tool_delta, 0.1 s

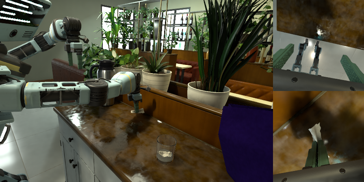R 19 422 920, 14 99 5, 32 1 -95, 2. L -333 152 894, 0 100 0, 68 0 -74, 110. Camera 476, 1 31 95, 100 -4 0

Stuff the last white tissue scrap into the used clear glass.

R502548476500497502503 L500500500
